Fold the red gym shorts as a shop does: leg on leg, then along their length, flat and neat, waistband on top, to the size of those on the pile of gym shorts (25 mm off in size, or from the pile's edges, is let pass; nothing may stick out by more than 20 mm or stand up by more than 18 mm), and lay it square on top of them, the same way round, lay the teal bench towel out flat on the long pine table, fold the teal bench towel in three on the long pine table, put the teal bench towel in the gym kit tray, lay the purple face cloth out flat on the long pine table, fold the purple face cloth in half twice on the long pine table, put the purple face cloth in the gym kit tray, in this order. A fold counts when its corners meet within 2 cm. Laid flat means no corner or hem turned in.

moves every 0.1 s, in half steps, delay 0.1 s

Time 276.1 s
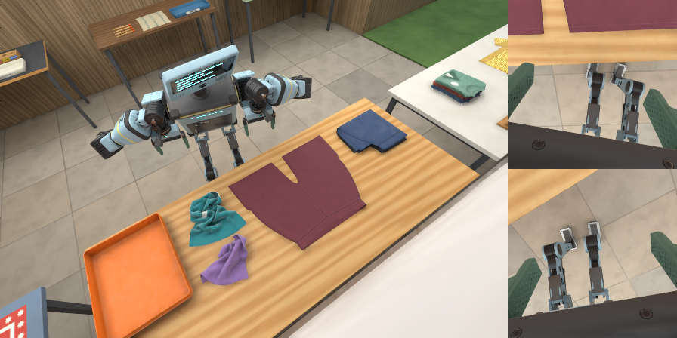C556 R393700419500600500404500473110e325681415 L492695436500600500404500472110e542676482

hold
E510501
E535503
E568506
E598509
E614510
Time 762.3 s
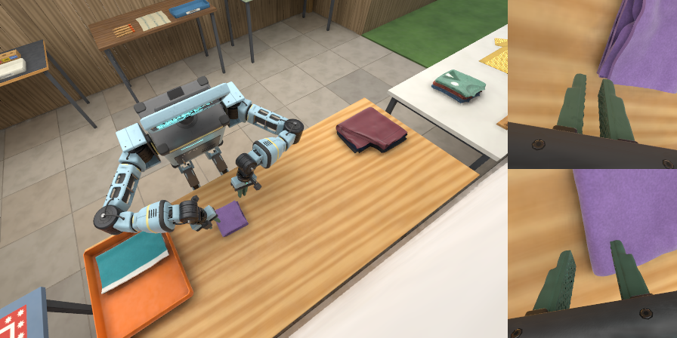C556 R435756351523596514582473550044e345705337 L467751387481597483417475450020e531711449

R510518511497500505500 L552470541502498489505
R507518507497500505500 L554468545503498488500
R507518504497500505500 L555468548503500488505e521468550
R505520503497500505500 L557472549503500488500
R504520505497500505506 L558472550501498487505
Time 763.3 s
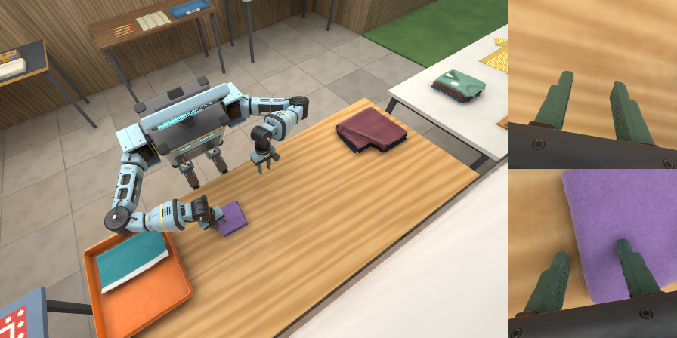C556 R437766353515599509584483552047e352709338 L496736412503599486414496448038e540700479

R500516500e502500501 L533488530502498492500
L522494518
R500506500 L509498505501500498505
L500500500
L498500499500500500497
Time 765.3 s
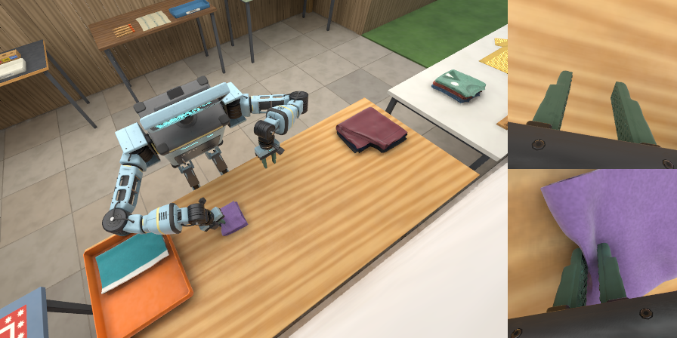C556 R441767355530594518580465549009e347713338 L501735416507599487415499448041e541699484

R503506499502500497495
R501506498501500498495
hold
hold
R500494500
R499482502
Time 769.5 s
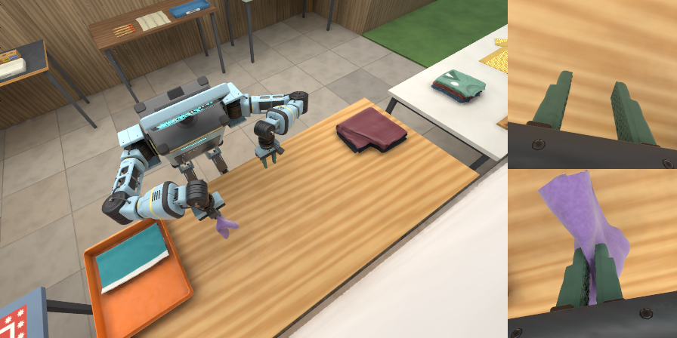C556 R445720344509599505585490552008e365684340 L501735416507599487415499448041e541699484

hold
hold
hold
hold
hold
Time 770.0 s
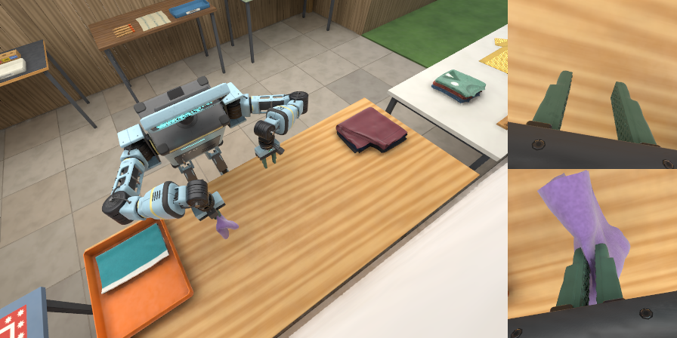C556 R445720344509599505585490552008e365684340 L501735416507599487415499448041e541699484

hold
hold
hold
hold
hold
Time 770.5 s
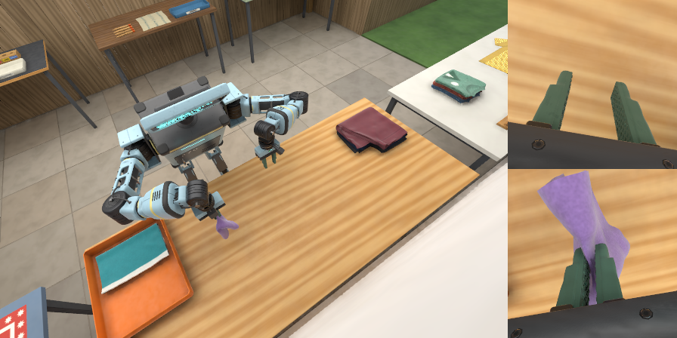C556 R445720344509599505585490552008e365684340 L501735416507599487415499448041e541699484

hold
R492496483
R486492466
R481490451
R480492445e484492499
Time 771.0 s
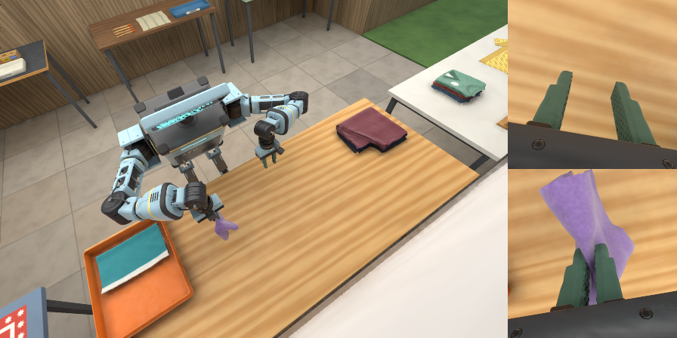C556 R443719340509599505585490552008e363684340 L501735416507599487415499448041e541699484

R481492444
R481490446
R481490451
R481492458
R489496477
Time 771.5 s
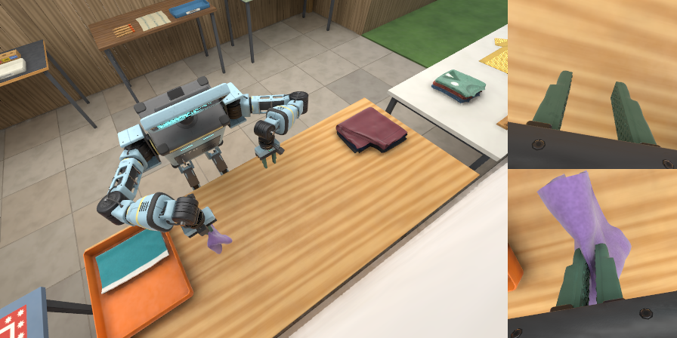C556 R438716326509599506585490552008e361683340 L501735416507599487415499448041e541699484

R495498492
R500500500
hold
hold
hold
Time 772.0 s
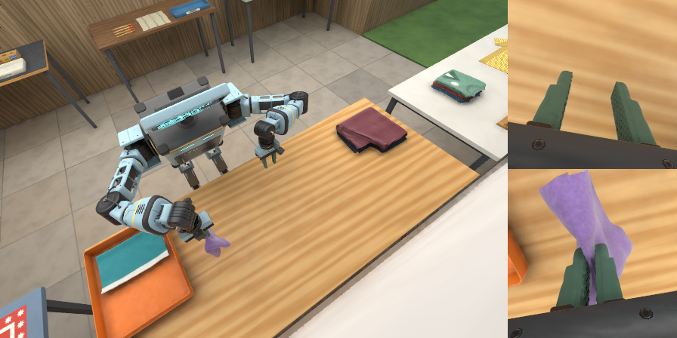C556 R437716324509599505585490552008e360683340 L501735416507599487415499448041e541699484

hold
hold
hold
hold
B500499500
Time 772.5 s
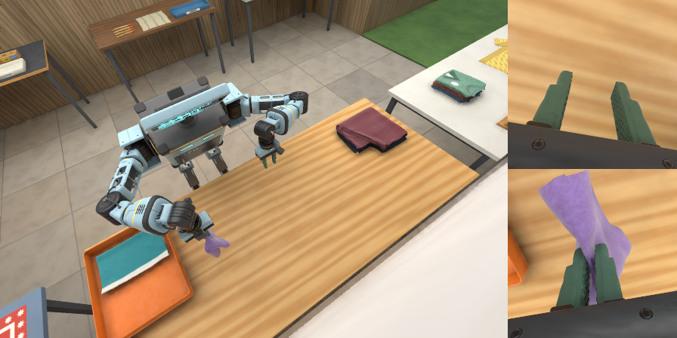C556 R437716324509599505585490552008e360683340 L501735416507599487415499448041e541699484

B500496500
B500492500
B500487500
B501482500
B501478500
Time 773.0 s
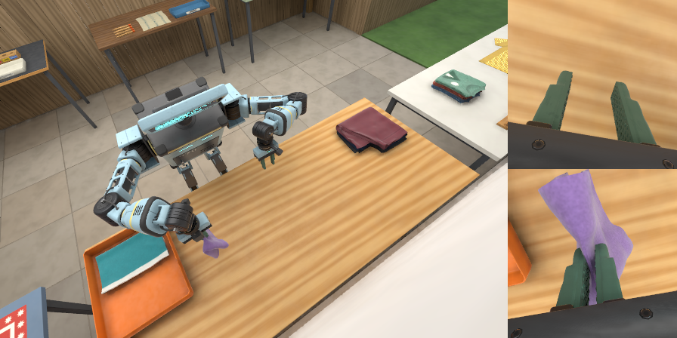C556 R433716322509600505585490552008e356683337 L498735414507599487415499448041e536699481

B500474500
B500471500
B501468500
B501466499
B501464499
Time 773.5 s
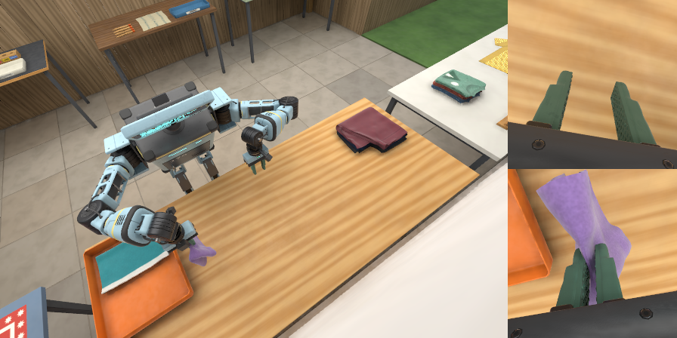C556 R420716313509599505585490552008e342683328 L485735405507599487415499448041e523699472

B501463500
B501462500
B501462500
B501463500
B500464500
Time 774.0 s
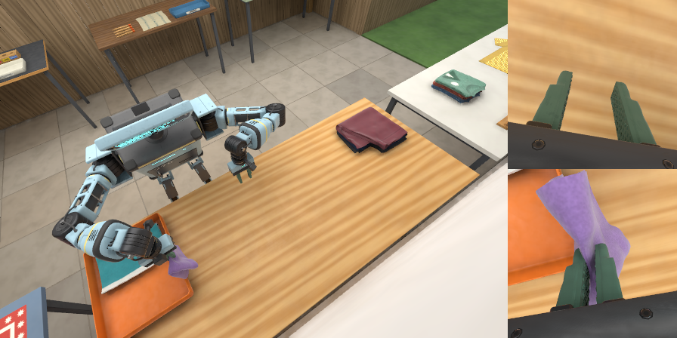C556 R403716302509599505585490552008e325683317 L468735394507599487415499448041e506699461

B500466500
B501468500
B501471500
B501474499
B500478499
